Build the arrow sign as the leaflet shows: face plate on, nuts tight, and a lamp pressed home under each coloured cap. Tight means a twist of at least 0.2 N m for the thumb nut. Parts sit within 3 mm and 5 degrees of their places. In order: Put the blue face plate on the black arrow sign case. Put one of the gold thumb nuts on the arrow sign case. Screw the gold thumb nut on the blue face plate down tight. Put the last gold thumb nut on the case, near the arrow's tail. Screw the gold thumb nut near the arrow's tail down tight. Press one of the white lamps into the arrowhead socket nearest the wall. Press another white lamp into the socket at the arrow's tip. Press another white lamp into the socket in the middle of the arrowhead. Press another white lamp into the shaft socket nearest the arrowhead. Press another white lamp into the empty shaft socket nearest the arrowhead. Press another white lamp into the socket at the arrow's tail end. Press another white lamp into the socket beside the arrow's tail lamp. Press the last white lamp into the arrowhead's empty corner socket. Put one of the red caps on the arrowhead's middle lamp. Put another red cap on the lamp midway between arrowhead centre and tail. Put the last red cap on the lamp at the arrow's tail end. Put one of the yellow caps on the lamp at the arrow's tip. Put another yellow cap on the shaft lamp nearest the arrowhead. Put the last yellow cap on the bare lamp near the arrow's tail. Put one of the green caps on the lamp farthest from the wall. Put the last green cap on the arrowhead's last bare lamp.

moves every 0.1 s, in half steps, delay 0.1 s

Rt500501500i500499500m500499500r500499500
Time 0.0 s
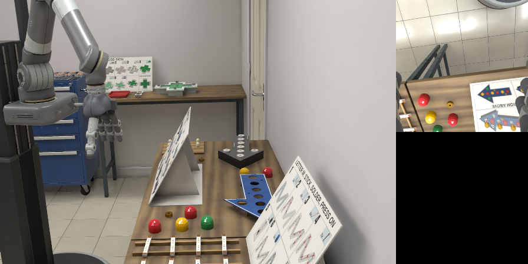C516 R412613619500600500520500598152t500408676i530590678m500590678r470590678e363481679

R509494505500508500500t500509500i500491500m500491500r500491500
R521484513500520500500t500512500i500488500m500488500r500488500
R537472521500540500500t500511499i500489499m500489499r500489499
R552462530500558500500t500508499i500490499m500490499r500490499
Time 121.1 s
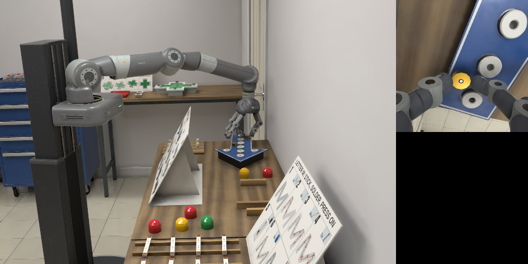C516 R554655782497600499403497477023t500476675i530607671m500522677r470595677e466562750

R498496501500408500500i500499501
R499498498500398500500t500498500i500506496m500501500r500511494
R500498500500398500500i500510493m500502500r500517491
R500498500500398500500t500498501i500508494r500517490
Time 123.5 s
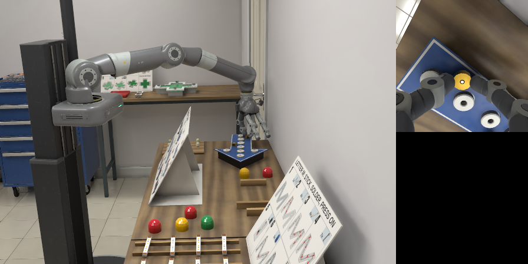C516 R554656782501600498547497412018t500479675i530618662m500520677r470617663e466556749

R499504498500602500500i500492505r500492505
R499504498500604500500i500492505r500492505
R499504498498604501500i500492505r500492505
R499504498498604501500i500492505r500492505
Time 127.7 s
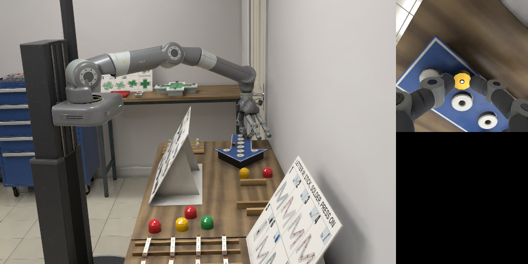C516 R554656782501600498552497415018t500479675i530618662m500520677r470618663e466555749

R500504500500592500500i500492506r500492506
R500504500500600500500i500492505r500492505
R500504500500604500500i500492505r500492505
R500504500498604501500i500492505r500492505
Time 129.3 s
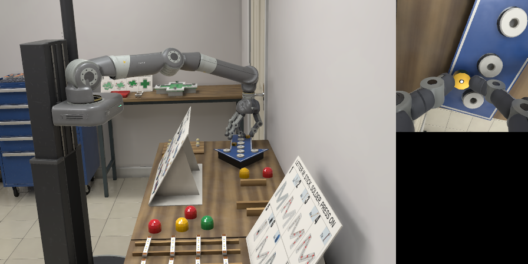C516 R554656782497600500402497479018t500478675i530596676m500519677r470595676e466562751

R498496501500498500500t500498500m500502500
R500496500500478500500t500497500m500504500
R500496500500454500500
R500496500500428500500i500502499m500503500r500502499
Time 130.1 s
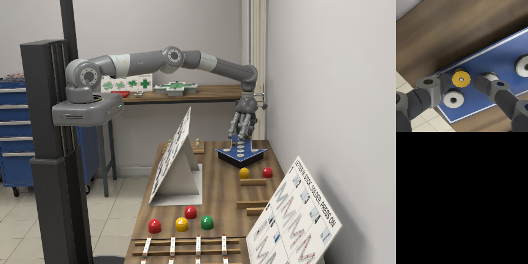C516 R554655782498600497448497414029t500473675i530611668m500525678r470609669e466560750

R500500500500398500500i500511491r500513490
R500502500500398500500t500499501i500505496r500509493
R499502498500398500500i500506494r500505496
R500502500500412500500
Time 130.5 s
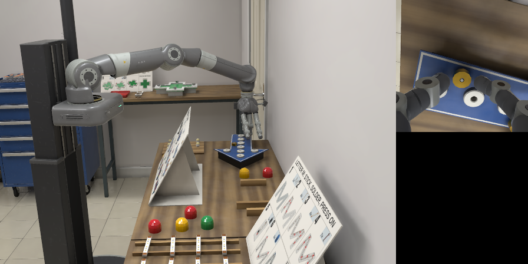C516 R554655782501600497525497403030t500472675i530621661m500526678r470623658e465557750

R498504501501432502500i500503497
R497506499501458502500t500498500
R499506498500482500500
Rt500498501
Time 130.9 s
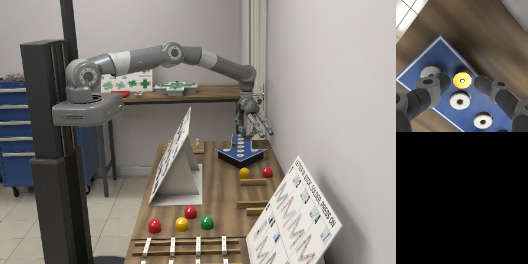C516 R554655782502600498564498424030t500473675i530625657m500526678r470625657e466554748

Rt500497501
Rt500498501
R499508498t500503501m500496501
R499512498m500496500
R499514498t500504500m500495500
Rt500504500m500495500
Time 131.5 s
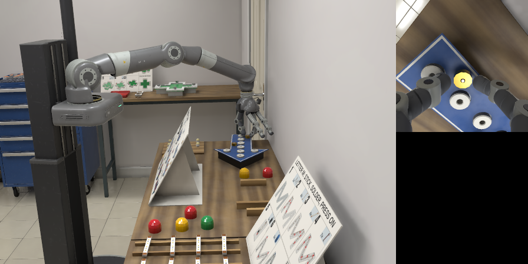C516 R554655783502600498565498424027t500474676i530624657m500524678r470625657e466554748

R502514495498506501500t500504500m500499500
R502514495497514499500
R500514496497532499500t500501500m500496499
R499508498497554499500t500502499i500497503m500491497r500497503
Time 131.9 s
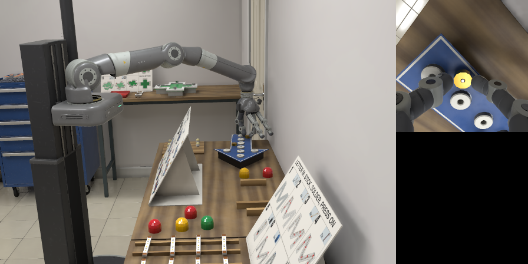C516 R554656782501600498562498421022t500477675i530624657m500522678r470625657e466555748

R501506497497576499500i500494505m500490497r500493506
R502506499500594500500i500493506
R502506499500604500500i500494505m500494498r500496503
R500504500498606501500t500504499i500494505m500494498r500496503
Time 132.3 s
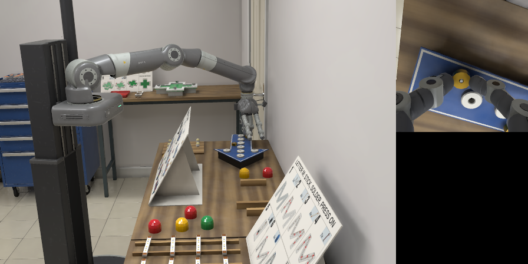C516 R554656782500600497513497401019t500477675i530620661m500519677r470619662e466558749

R500504500497606499500t500506499i500494504m500492498r500494504
R502504499499606498500t500506498m500491497r500493505
R499504498500592500500t500507498i500496502m500490497r500493505
R501504497500572500500t500507498i500494504m500488496r500493504
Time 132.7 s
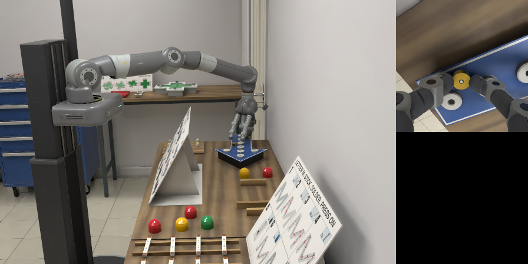C516 R554656782498600497446497416019t500477675i530613666m500519678r470614665e466561750

R501504497498546501500t500508497i500493504m500487495r500494504
Rt500509497i500493504m500486495r500494503
Rt500510497i500494503m500485495r500495503
R499504498500502500500i500495503m500484494r500495503
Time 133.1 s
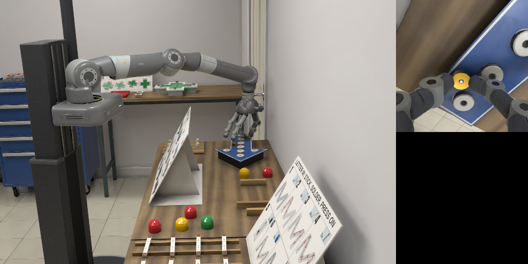C516 R554656782497600498415497447018t500477675i530606670m500519677r470606670e466563750

Rt500511496i500495503m500483493r500495503
Rt500512496i500495503m500482493r500495502
hold
Ri500496502r500496502
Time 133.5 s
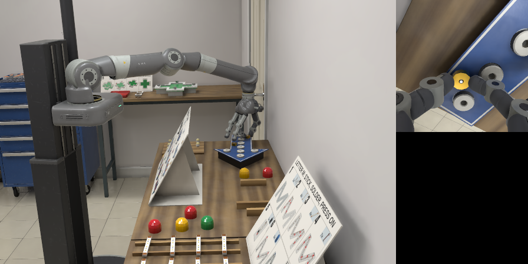C516 R554656782497600498415497448018t500478675i530599674m500518677r470599674e466562750

Rt500510496m500484494r500498501
R501502497t500504499i500499500m500493498r500499500
R501500497t500499500i500502499m500501500r500502499
R499498498t500498500m500502500r500502499
R499496498500500500500t500497500m500503500
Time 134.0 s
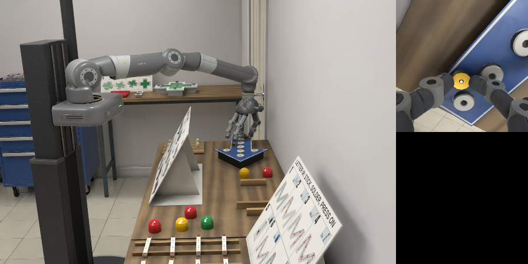C516 R554656782497600498415497448019t500477675i530596675m500519678r470596675e466563750

R499496498500482500500t500496500m500503500
R500496500500458500500t500497500
R500496500500430500500t500499500i500509495m500503500r500509495
R500496500500410500500t500499500i500516490m500503500r500518490
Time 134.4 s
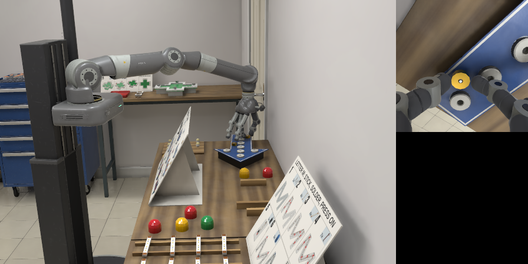C516 R554655782498600498424497435026t500473675i530598675m500523678r470598675e466561750

R500498500500402500500i500516490m500503500r500520488
R500498500501398502500i500515490r500516489
R500500500501398502500t500499500i500511492r500510492
R500502500500398500500i500509493
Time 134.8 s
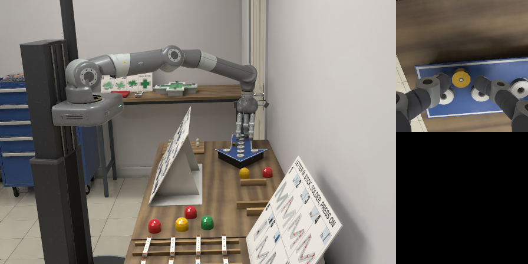C516 R554655782499600496487496401030t500473675i530615664m500526678r470618663e466559750

R498502501502404499500r500504497
R498502501501422502500t500499501
R497506499501446502500t500498501
R499506498500474500500r500501499
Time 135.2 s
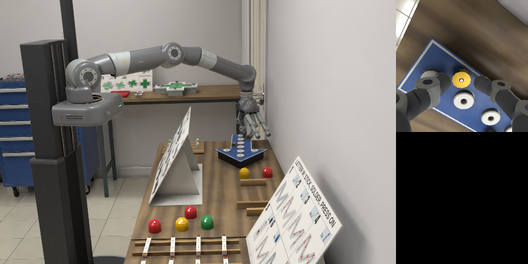C516 R554655782501600497555497416030t500473675i530624658m500526678r470624658e466555749

Rt500497501r500502498
hold
Rt500497502
Rt500503501i500501499m500495500
R499510498t500499501m500499500
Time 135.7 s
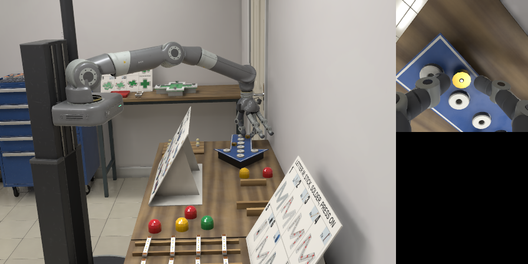C516 R554655782502600498565497424030t500473675i530624658m500526678r470622659e466554748

R499514498t500504499i500498502m500493498r500501499
Rt500509497i500493506m500486495r500497502
R500514496t500513496m500480493r500494505
R500512496497508499500t500509498i500492506m500488496r500493506
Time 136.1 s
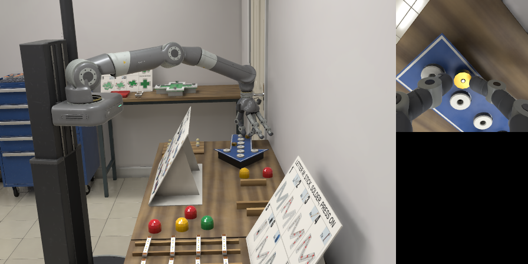C516 R554656782502600498565497424017t500478674i530621661m500518675r470618663e466555748

R497504499498522501500t500503500i500492506m500496500
R499504498500544500500t500501500i500493505m500500501r500500499
R499504498500566500500r500503498
R499500498500586500500i500498501r500502498
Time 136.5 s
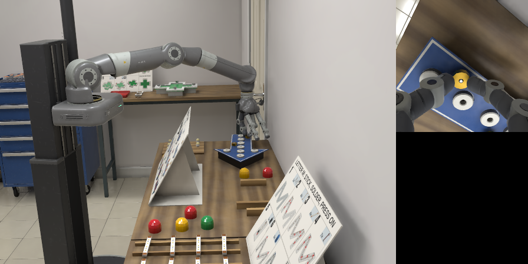C516 R554655782501600498545497411015t500478675i530612667m500517675r470613667e466555749

R499500498498592501500t500502500i500500499m500498500r500499501
R499500498498578501500i500502499r500499500
R500500500500554500500t500503500r500499501
R500502500500526500500
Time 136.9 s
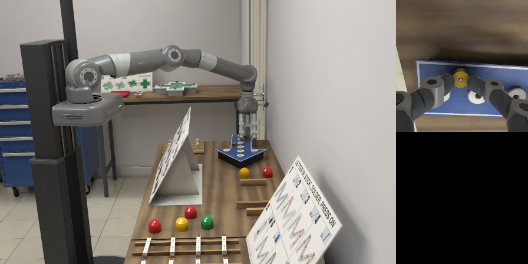C516 R554655782499600497487497401015t500478675i530613667m500517676r470613666e466558750

R500502500500508500500m500497500
Rt500503499i500502499r500501499
Ri500502498r500502498
R499506498500504500500t500503499i500503498m500496499
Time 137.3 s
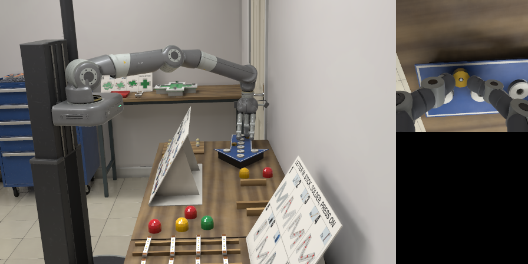C516 R554655782499600497480497402014t500479675i530614666m500517676r470614666e466559750

R499514498500520500500r500500499
R500522500500540500500i500501499
R501528497500562500500i500503498r500501500
R501530497498578501500
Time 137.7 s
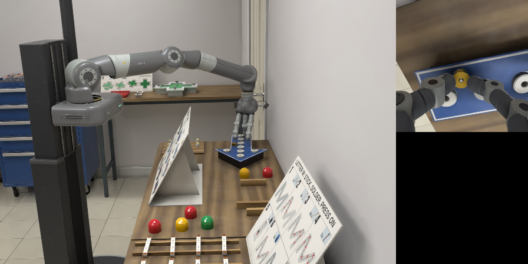C516 R554655782499600497459497409014t500480674i530615665m500517676r470614665e466560750

R499530498498582501500
R498528496500578500500r500502498
R498528496501562502500
R498528496499544503500
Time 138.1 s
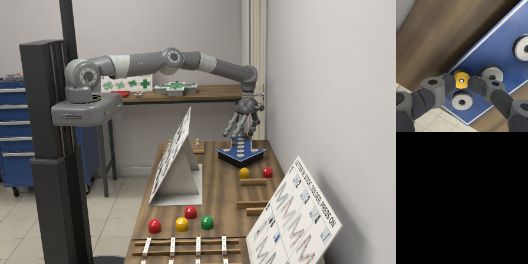C516 R554656782498600499416498446015t500480674i530617664m500518675r470616664e466562750

R498528496499522503500
hold
hold
R498516496t500502500m500497500r500504497
